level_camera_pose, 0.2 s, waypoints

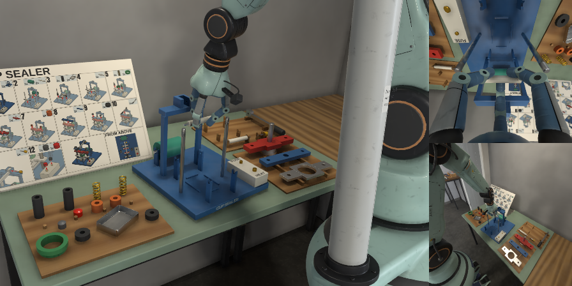R -4 379 929, -15 97 18, -97 -12 -20, 22, tips 0 -21 146, 18 11 146, -14 8 149. Base. Camera 571, 3 43 90, 100 -7 0
R499595482485597518403488480022t500500500i500500500m500500500 B500500500

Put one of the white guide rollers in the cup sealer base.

R498603482482596520403486479008t500501500i498501499m504497498
